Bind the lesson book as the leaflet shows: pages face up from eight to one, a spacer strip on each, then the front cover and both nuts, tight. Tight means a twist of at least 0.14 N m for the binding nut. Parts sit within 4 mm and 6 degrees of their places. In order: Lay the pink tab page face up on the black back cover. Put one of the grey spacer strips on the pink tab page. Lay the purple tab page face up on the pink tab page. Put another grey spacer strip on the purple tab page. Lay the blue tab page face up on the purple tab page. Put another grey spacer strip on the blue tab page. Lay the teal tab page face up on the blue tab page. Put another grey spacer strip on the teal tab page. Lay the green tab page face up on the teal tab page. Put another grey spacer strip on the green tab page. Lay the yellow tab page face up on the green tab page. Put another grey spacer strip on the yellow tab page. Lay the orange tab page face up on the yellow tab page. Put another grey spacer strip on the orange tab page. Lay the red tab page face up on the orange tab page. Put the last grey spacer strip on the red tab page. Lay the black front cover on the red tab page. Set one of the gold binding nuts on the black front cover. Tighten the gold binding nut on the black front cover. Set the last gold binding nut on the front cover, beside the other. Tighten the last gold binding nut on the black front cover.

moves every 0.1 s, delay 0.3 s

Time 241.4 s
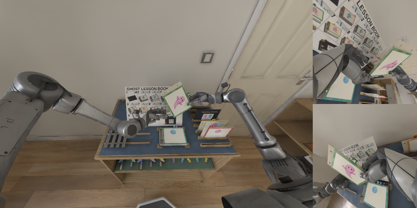C542 R548604367411536470480529594000t517542634i525558636m506558635r489556631e622617281 L513615356599506515516462409037t514476634i526423635m507423636r489457571e406548315 E488541

Rt498524490
Rt497524490
Rt497524490 L502499499t500498500m500501500
Rt497524490 L505500500t500494499i499502500m500503499r500500499
Rt497524490 L510500500500499501500t500499500i500501500m500502500r500500501
Rt497524490 L515500500t500499500r500500501
Rt497524490 L519500501t500496500i500502500m500502500r500500499
Rt497524490 L519500502t500499500m500501500r500500499
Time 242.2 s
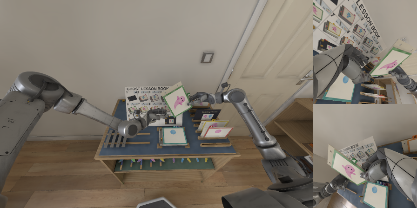C542 R548604367411536470480529594000t517542634i525558636m506558635r489556631e623617281 L514615357599506515516462409034t515473634i526423635m507424635r489457571e407549315 E488541

Rt497524490 L518500502500499501500t500499500i500501500m500502500
Rt497524490 L515500501t500495499i500503500m500504499r500500499
Rt497524490 L513500500t500499500i500502500m500502500r500500501
Rt497524490 L511500500t500499500i500501500m500501500
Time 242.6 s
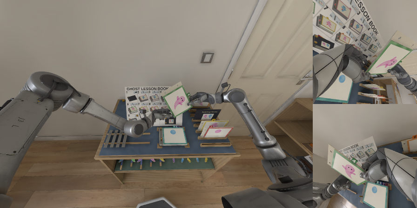C542 R548604367411536470480529594000t517542634i525558636m506558635r489556631e622617281 L521616358599507516517461409028t515470634i526425635m507426635r489457571e413550318 E488541

Rt497524490 L508500500t500495499i500503499m500503499r500500498
Rt497524490 L506499500t500500501i500502500m500501500r500500501
Rt497524490 Lt500499500i500501500m500501500r501500500
Rt497524490 L501499499t499503501i500499501m500499501r500500501
